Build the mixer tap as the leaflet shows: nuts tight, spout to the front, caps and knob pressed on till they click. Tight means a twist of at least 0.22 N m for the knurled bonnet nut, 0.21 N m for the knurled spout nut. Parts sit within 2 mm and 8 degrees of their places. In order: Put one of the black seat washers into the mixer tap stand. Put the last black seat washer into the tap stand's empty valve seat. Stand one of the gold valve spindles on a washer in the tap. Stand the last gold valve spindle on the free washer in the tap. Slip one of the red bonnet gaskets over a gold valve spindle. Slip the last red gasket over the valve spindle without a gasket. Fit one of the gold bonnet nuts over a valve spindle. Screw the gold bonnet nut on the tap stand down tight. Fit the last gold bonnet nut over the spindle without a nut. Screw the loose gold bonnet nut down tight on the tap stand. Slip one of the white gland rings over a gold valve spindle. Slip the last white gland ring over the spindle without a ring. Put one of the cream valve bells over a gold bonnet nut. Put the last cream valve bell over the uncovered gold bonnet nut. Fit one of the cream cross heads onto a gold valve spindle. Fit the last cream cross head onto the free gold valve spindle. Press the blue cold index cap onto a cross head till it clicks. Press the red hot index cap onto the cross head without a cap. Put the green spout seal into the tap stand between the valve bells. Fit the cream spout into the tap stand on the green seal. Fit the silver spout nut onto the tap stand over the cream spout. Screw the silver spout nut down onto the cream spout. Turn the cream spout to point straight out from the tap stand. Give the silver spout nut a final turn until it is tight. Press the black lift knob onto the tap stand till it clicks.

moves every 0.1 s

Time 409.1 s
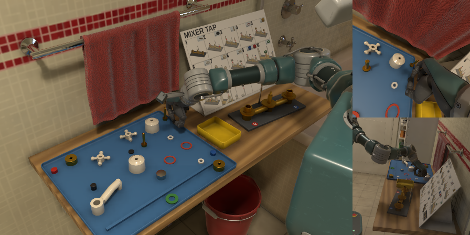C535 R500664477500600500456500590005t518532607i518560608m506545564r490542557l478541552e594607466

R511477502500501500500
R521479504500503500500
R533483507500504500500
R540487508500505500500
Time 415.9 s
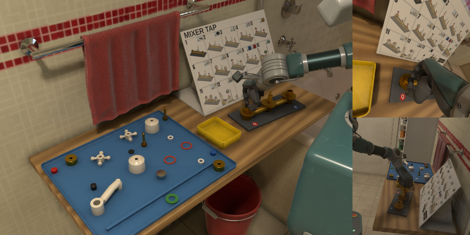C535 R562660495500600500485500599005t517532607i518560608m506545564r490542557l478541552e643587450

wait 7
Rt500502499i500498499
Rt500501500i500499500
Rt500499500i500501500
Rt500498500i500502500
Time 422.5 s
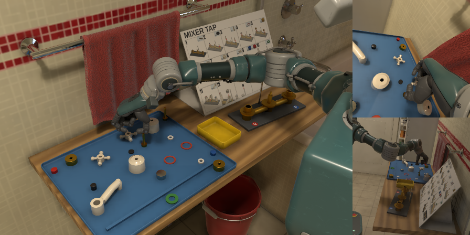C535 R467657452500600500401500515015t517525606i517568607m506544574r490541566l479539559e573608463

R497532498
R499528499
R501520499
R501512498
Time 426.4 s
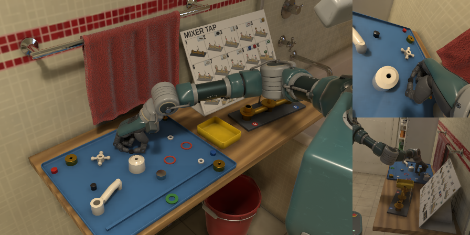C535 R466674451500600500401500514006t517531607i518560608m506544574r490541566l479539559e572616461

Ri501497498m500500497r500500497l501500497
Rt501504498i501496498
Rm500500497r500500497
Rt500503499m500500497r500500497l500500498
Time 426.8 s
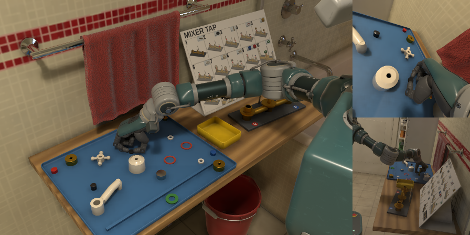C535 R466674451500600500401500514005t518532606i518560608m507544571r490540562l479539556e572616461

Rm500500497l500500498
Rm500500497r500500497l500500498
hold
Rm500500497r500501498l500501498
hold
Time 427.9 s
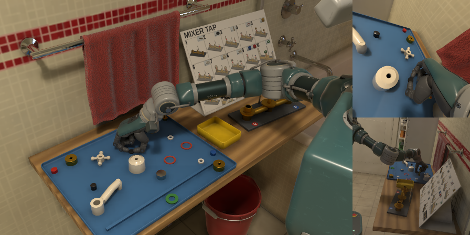C535 R466673451500600500401500514006t518532607i518560608m507545565r490542558l478541552e572615461

R500490499
R500490498
R500489498
R500489498
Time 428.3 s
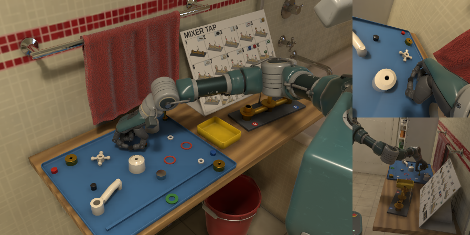C535 R466670451500600500401500514006t518532607i518560608m507545565r490542558l478541552e572614461

R500489499
R500491499
R500494499
hold
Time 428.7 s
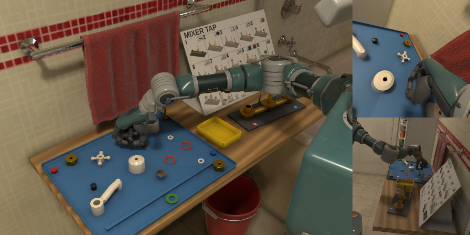C535 R466667451500600500401500514006t518532607i518560608m507545565r490542558l478541552e572612462

hold
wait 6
R501495499
R501490499
R500482499
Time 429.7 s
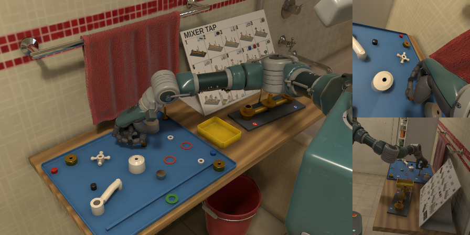C535 R466664451500600500401500514006t518532607i518560608m507545565r490542558l478541552e572612462

R501476499
R502470500
R506468501501501500500
R512471503501504500500
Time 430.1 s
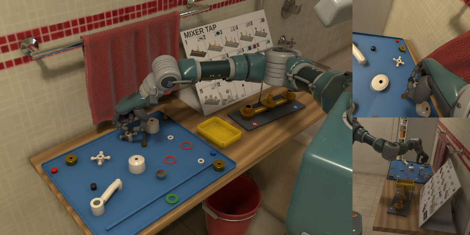C535 R468653452500600501401499515006t518532607i518560608m507545565r490542558l478541552e573607463

R519478505500507500500
R525487507500509500500
R530492509500511500500
R532495509500511499500
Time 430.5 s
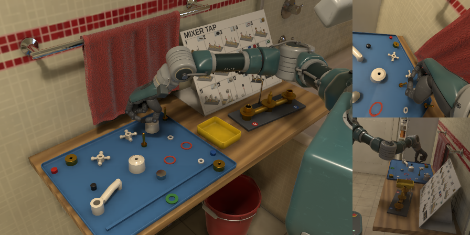C535 R478647456499600501404499529006t518532607i518560608m507545565r490542558l478541552e582604466

R532495510500511499500
R531495510500511499500
R532495511500512500500
R533495511500512500500
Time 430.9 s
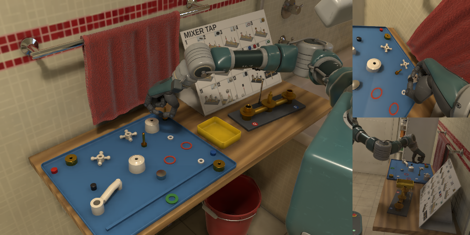C535 R491646460499600500410499544006t518532607i518560608m507545565r490542558l478541552e593602467

R533495511500511500500
R532494511500511500500
R531494511500511499500
R531494510500511499500
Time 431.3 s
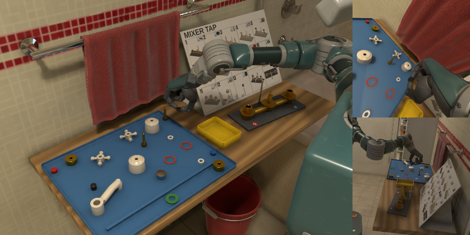C535 R504643465500600500418500557006t518532607i518560608m507545565r490542558l478541552e605600466

R531495509500511500500
R532495510500512500500
R533494510500512500500
R533494510500511499500
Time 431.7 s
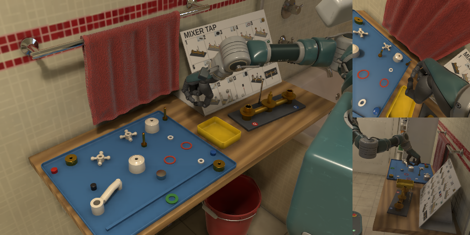C535 R517641470499600500429499570006t518532607i518560608m507545565r490542558l478541552e617597464

R533495509500511499500
R533496510500510500500
R533496512500510500500
R535497513500510500500
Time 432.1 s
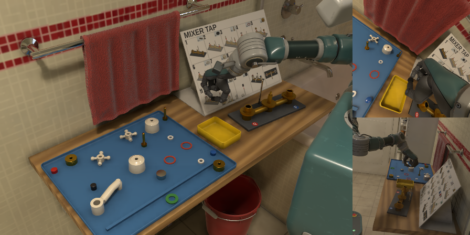C535 R531640475499600500439499580005t518532607i518560608m507545565r490542558l478541552e628593459

R535497514500509499500
R536497514500509499500t500503498i500496499r500501499
R536497515500509500500
R537497516500509500500
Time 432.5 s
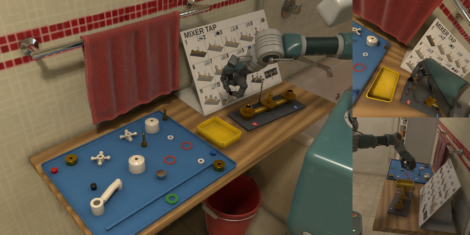C535 R546639481500600500450500587005t518532607i518560609m507545565r490543557l478541552e640588453

R537497516500508500500e527491479
R536498516500508500500e524493480
R536498516500509500500
R536497516500509500500
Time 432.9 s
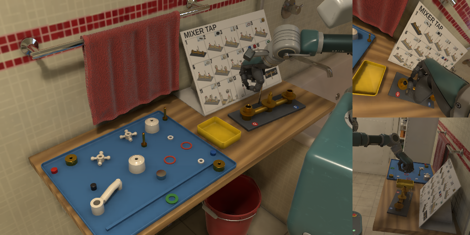C535 R560638488500600500461500592005t518532607i518560609m507545565r490543557l478541552e650585445

R536498514500509499500
R536497514500509499500
R536497514501509500500
R537497515501508500500
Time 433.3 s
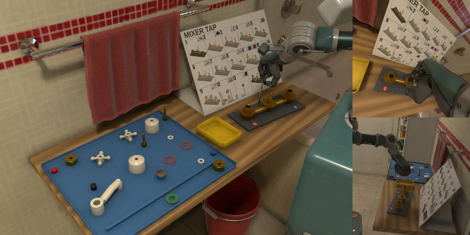C535 R575638495500600500473500596005t518532607i518560609m507545565r490543557l478541552e657581437

R537497516500508500500e514496482
R535498518500508500500
R532500520500508500500
R531503524500507499500
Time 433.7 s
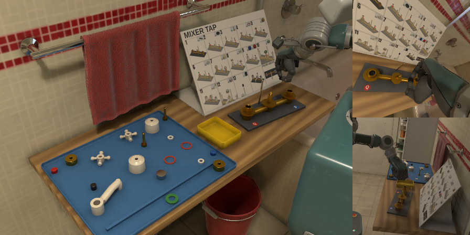C535 R589637503500600500483500599005t518532607i518560609m507545565r490543557l478541552e661579431

R529505527500506500500
R528508531501505500500
R527510532501505500500e497504505
R523514528500504500500e495506508
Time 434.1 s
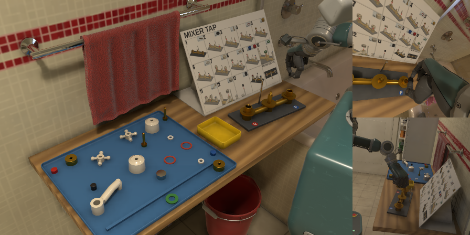C535 R601641515500600500491500600005t518532607i518560609m507545565r490543557l478541552e661579431

R517517522500503500500e494506509
R510521513
R504522505i501495497
R500519500
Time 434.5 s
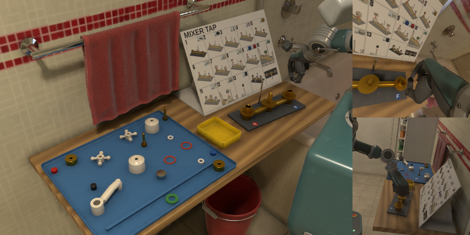C535 R605650521500600500492500600005t518532607i518560608m507545565r490543557l478541552e659580434

R499513499
R500506499501501500500
hold
hold
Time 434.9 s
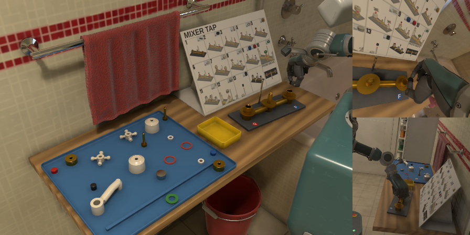C535 R605652521500600500493500600005t518532607i518560608m507545565r490543557l478541552e659580434

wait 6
R499501499
R499503499
R499505500
R499507500
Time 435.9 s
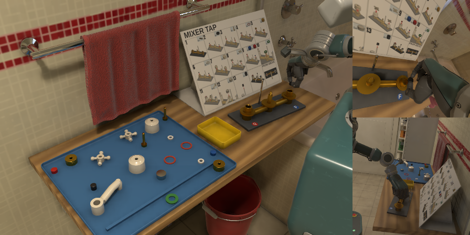C535 R605654521500600500493500600005t518532607i518560608m507545565r490543557l478541552e658581435

R499509500
R499510500
R499510500
R499509500
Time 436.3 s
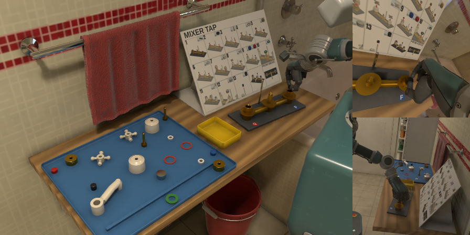C535 R604658521500600500493500600005t518532607i518560608m507545565r490543557l478541552e657581436

R500506499
R500503498
R500501498
hold
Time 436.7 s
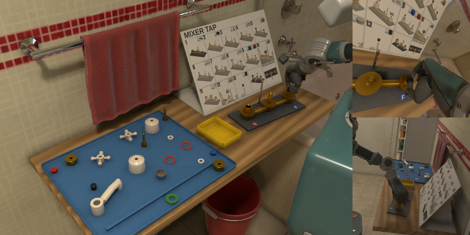C535 R604660521500600500493500600005t518532607i518560608m507545565r490543557l478541552e657581437

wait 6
R500501498
R500502498
R500502498
hold
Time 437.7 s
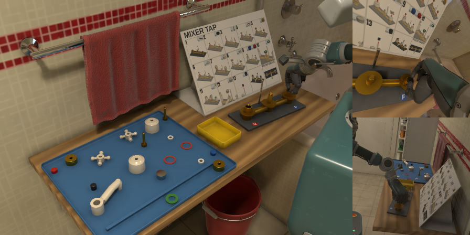C535 R604660521500600500493500600005t518532607i518560608m507545565r490543557l478541552e657581437

hold
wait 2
R499500499
hold
hold
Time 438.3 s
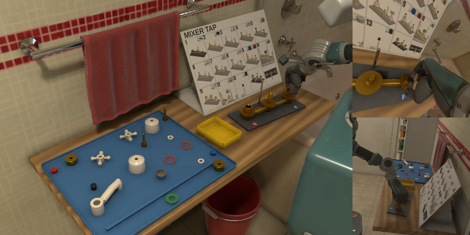C535 R604660521500600500493499600005t518532607i518560608m507545565r490543557l478541552e657581437

hold
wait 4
Rt500501499i501497499
Rt500501500i500499500
Rt500499500i500501500
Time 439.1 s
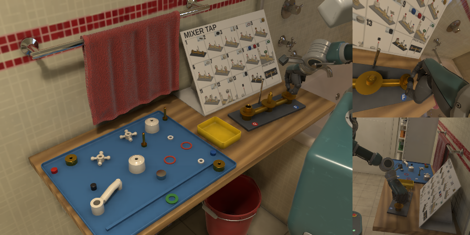C535 R604660521500600500493499600005t518532607i518560608m507545565r490543557l478541552e657581437

Rt500498500i500502500
Rt500497500i500503500
Rt500496500i499504500
Rt499493501i498508500m500499503r500499502l500499502
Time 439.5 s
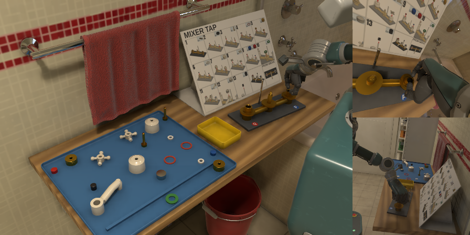C535 R604660521500600500493500600011t518528607i518563608m507545565r490543557l478541552e657581437

Rt499495500i498508500m500499505r500498504l501498503
Rt499498500i499504500m500499507r500500504l500498505
Rt500501499i500500499m500500506r500500504l500499504
Ri500498500r500500503l500500503
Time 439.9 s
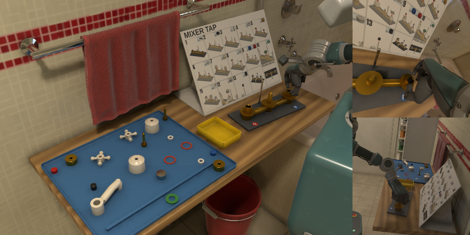C535 R604661521500600500493500600016t517525607i517568607m507544572r490542562l478539557e657581437

Rt500501500m500500502
Rt500501500r500500502l501500502
Rm500500501
Rr500500502
Rr500499501
hold
Rr500499501
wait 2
R500496498
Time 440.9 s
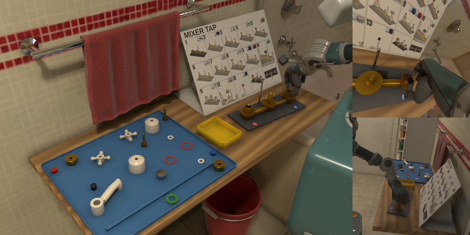C535 R604660521500600500493500600014t517526606i517567608m507544574r490540566l479539559e657581437

R499491498
R500483499
R500476499e504501495
R500467499
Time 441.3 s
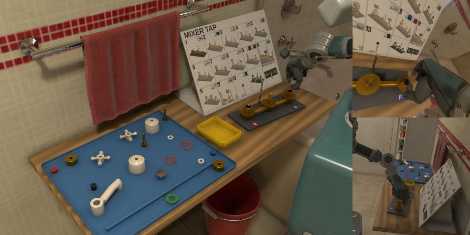C535 R604653521500600500493500600014t517526606i517567608m507544574r490540566l479539559e658581435

R498462497500499500500
R494463494
R488469488500498500500
R479479482500497500500
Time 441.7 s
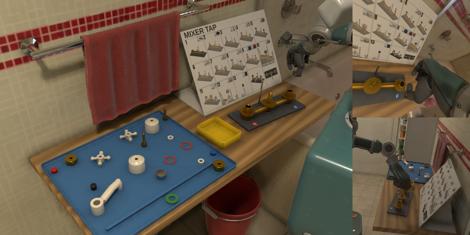C535 R601639518500600501491499600014t517526606i517567608m507544574r490540566l479539559e660579433

R473487476499496500500e500501500
R468493472499495500500e499504502
R467495470500495500500e498504503
R466496469500495500500
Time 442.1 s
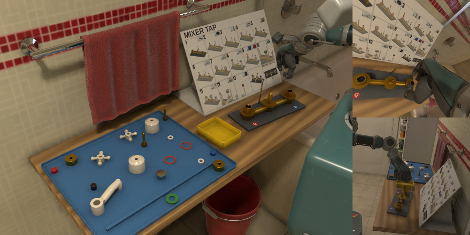C535 R589636507500600501485499599014t517526606i517567608m507544574r490540566l479539559e660580433

R465497469500495500500
R465496470500495500500
R466496470500495500500
R471496473499496500500
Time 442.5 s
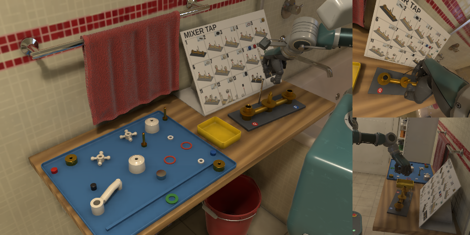C535 R575635495500600501478499598014t517526606i517567608m507544574r490540566l479539559e657581436

R477497478499497500500
R487497487500498500500
hold
hold
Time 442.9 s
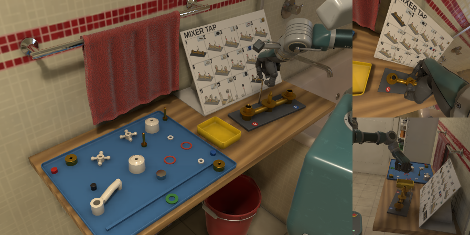C535 R570634491500600501476499597014t517526606i517567608m507544574r490540566l479539559e655582439

R500500499
hold
Rt500498504i499504506
Rt501488514i498515515
Rt501475517i498529516
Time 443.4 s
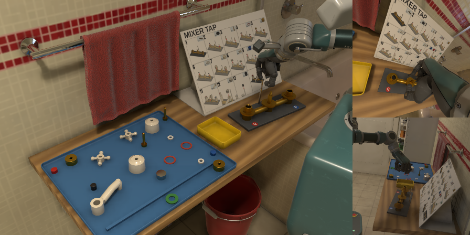C535 R570634491500600500476500597020t517523612i516573616m507544574r490540566l479539559e655582439

Rt499470512i499532508
Rt499474504
Rt499486500
Rt498493499
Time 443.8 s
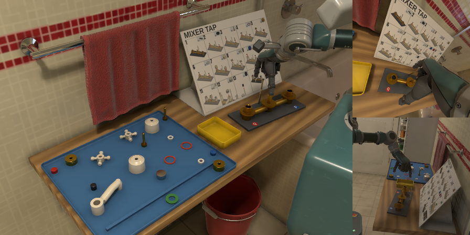C535 R570634491500600500476500597069t517490624i515605624m507544574r490540566l479539559e655582439

hold
Rt499501500i501498501
R497499498t499500500i501500500
R494500497t500503501i500497501
